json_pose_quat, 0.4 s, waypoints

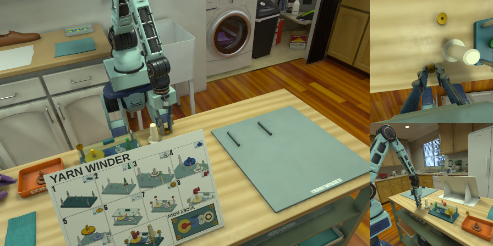R 400 46 32, 0 0 -100, 12 -99 0, 23. Base. Camera 1270 -192 740, -74 28 -61, 39 92 -6
{"arm": {"position": [0.400, 0.046, 0.032], "rotation": [0.001, 0.998, 0.059, -0.002], "gripper": 0.023}, "base": [0.000, 0.000, 0.000]}

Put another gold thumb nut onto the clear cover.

{"arm": {"position": [0.400, 0.046, 0.053], "gripper": 0.014}}
